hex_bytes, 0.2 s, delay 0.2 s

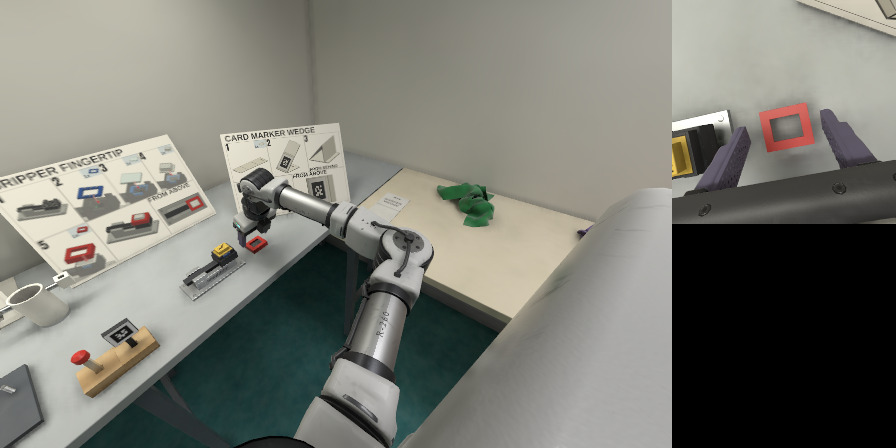R -252 489 549, -31 92 24, 60 0 80, 71. Base. Head -36 39. Camera 535, 0 63 78, 100 0 0

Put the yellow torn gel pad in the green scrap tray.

87566E6D9800800800976800800800800800
